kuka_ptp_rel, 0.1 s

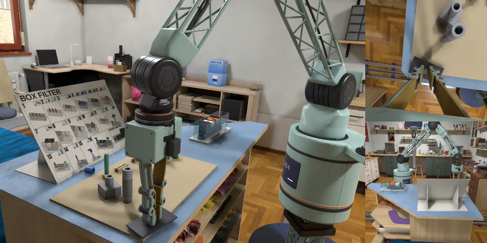R joints -30 45 99 0 37 65, 726 405 41, 0 0 -100, -58 -82 0, 16. Torso joints 31. Base. Camera 751 1013 465, -14 -95 -29, -99 13 6

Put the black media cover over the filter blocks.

PTP_REL {A1 -0.01, A2 -0.29, A3 -0.09, A4 0.04, A5 0.37, A6 -0.02}
GRIP(7.5)
